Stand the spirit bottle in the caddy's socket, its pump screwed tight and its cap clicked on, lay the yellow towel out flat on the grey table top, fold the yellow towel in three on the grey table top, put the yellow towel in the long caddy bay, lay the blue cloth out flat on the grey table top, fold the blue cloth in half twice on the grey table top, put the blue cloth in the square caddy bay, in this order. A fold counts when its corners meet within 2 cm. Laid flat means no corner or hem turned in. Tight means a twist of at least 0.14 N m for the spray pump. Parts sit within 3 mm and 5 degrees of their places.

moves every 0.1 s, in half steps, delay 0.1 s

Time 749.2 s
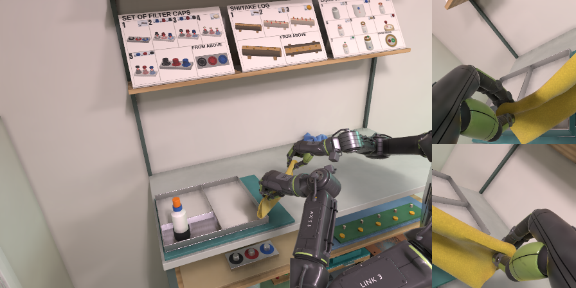C524 R559629478460588524424453544000t519543623i518557626m506549623r490543556l478542551e654628502 L529628432466588533563547439001t516461623i525444625m509445624r490457556l478458551e536631338

B511495557
B510495549
B508496540
B506497530
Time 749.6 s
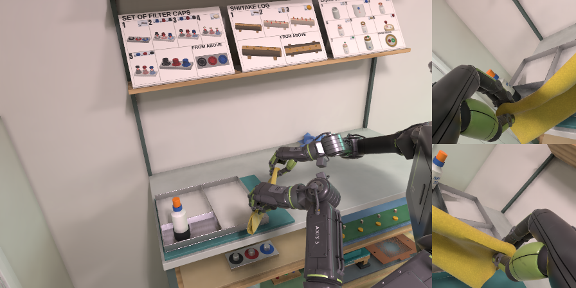C524 R542629466456588517417453531000t519543623i518557626m506549623r490543556l478542551e630628506 L520628417461588527573547450001t515461623i525445625m509445625r490457556l478458551e543631325

B504498520
B502499509
hold
hold
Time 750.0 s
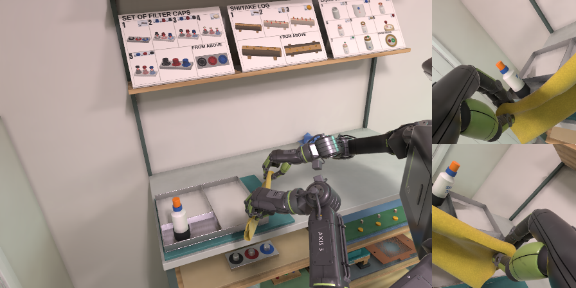C524 R537629463455588515416453527000t519543623i518557626m506549623r490543556l478542551e621628507 L518628412460588525575547454001t515461623i525445625m509445625r490457556l478458551e546631320

B500500500
hold
R499498501 L500498500
R491498508500498500500 L497498506500498500500
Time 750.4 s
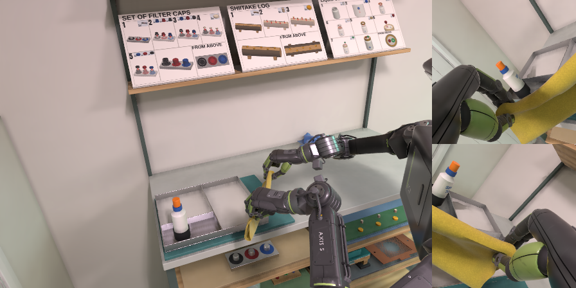C524 R537629463455588515416453527000t520543623i518557626m506549623r490543556l478542551e621628507 L518628412460588525575547454001t515461623i525445625m509445625r490457556l478458551e546631320

R480496517500494500500 L493498513500494500500
R467496529500490500500 L488498520500492500500
R456496537500488500500 L484498527500490500500
R448496544499488501500 L480496534500488500500
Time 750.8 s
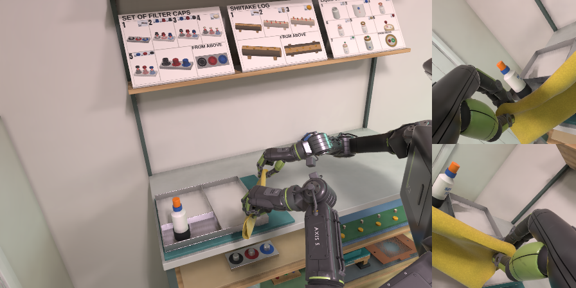C524 R531628467455588512414453522000t520543623i518557626m506549623r490543556l478542551e622627508 L515628415459588523577547457001t515461623i525445625m509445625r490457556l478458551e545631324

R444494546499486501500 L478496535500486500500
R441496546501484501500 L480498536500488500500
R443496544501484501500e494480506 L481498538500488503500
R443496544499486501500 L481496538500486503500
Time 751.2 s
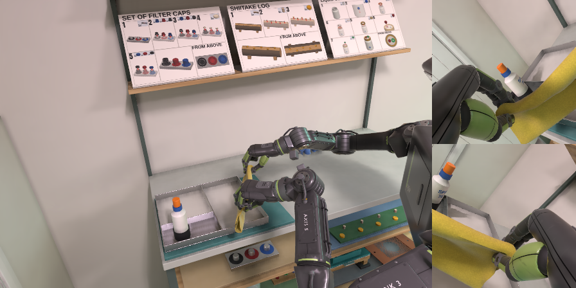C524 R519628477454589507412454513000t520543623i518557626m506549623r490543556l478542551e623624510 L510628423457588519581547464001t515461623i525445625m509445625r490457556l478458551e543632335

R441494546499486501500 L482496539500486500500
R440496541500484500500 L482498542500484500500
R440500541500482500500 L482500542500484500500
R437504541500482500500 L482502545501484499500
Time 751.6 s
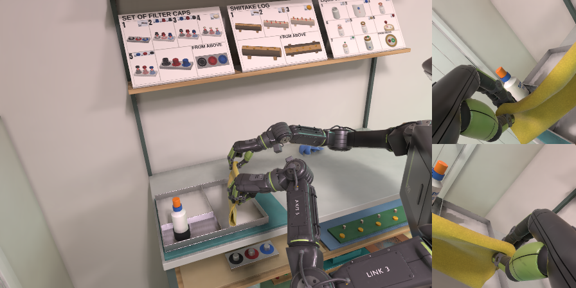C524 R506628486454589501411454503000t520544623i518557626m506549623r490543556l478542551e619620510 L506628432455588513584547474001t515461623i525445625m509445625r490457556l478458551e542631348

R434506541501484501500 L482506545501484499500
R437506541501484501500 L482508545500484500500e505484559
R443508541500484500500 L484510544500484500500
R451512536500486500500 L488516539500486500500
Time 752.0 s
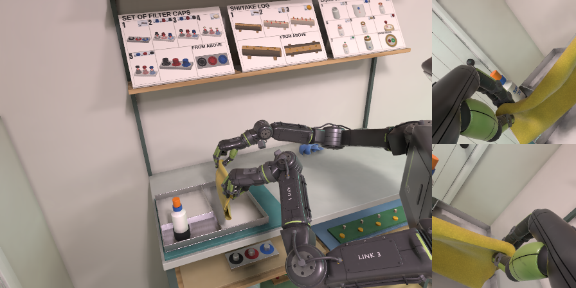C524 R492630495455589496411455492000t520544623i518557626m506549623r490543556l478542551e610615506 L501630442455589508587546484001t515461623i525445625m509445625r490457556l478458551e543628361

R459518529501488499500 L491518534501488499500
R470520521501492499500 L494520525500490497500
R480520514501494499500 L496520515500494497500
R491510506 L498512507
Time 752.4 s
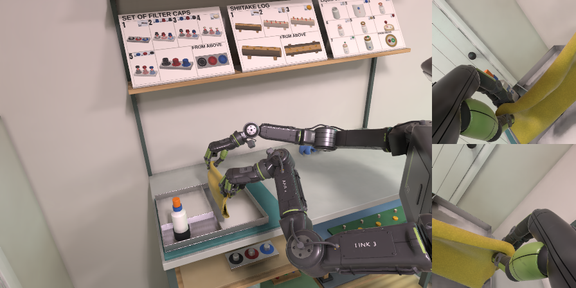C524 R484635501457590492411456485000t520544623i518557626m506549623r490543556l478542551e600612498 L499635450456590503589544492001t515461623i525445625m509445625r490457556l478458551e546627372

hold
hold
hold
R501498499 L501500496
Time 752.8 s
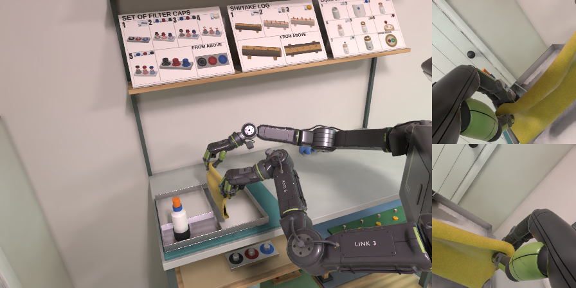C524 R483636502457590492411456484000t520544623i518557626m506549623r490543556l478542551e598612496 L499636451456590504589544492001t515461623i525445625m509445625r490457556l478458551e547627373

R499500499 L500504497
R496502496 L499508499
R494504494 L499508499
R497504494 L501508499
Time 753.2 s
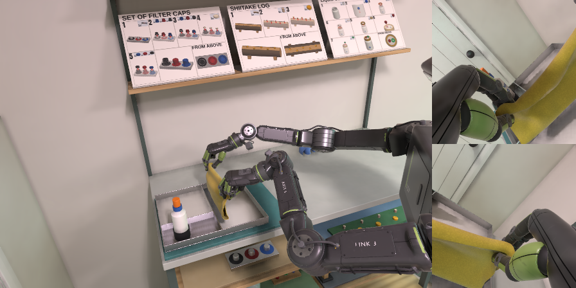C524 R482637502457590492411456484000t520544623i518557626m506549623r490543556l478542551e597612495 L499637451456590503590544492001t515461623i525445625m509445625r490457556l478458551e547627373

R497504494501500499500 L501508499501500499500
R499506496 L501508499
R499504493 L501506499
R500506494 L501508499
